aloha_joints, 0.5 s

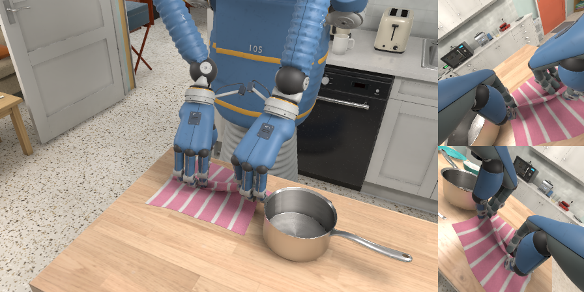R joints 122 0 38 105 -121 -36 113, 661 42 29, -1 1 -100, 97 23 -1, 19, tips 26 53 198, 37 97 200, 7 97 199, -22 98 193. L joints 136 -2 4 113 -6 13 2, 693 206 64, -1 -1 -100, -99 13 1, 0, tips 25 -62 198, 37 -84 201, 8 -81 199, -22 -81 194. Torso joints 329. Camera 1427 462 737, -74 -36 -57, -43 90 1
[2.382, -0.028, 0.068, 1.970, -0.099, 0.231, 0.031, 0.00, 0.025, -0.062, 0.198, 0.037, -0.084, 0.201, 0.008, -0.081, 0.199, -0.022, -0.081, 0.194, 2.122, 0.008, 0.665, 1.836, -2.119, -0.621, 1.970, 0.12, 0.026, 0.053, 0.198, 0.037, 0.097, 0.200, 0.007, 0.097, 0.199, -0.022, 0.098, 0.193, 0.329]

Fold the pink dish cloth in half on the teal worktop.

[2.382, -0.028, 0.068, 1.970, -0.099, 0.230, 0.031, 0.00, 0.030, -0.097, 0.185, 0.035, -0.062, 0.192, 0.008, -0.074, 0.195, -0.022, -0.082, 0.194, 2.111, 0.006, 0.665, 1.831, -2.129, -0.624, 1.976, 0.10, 0.026, 0.056, 0.198, 0.037, 0.094, 0.200, 0.007, 0.095, 0.200, -0.022, 0.096, 0.193, 0.329]
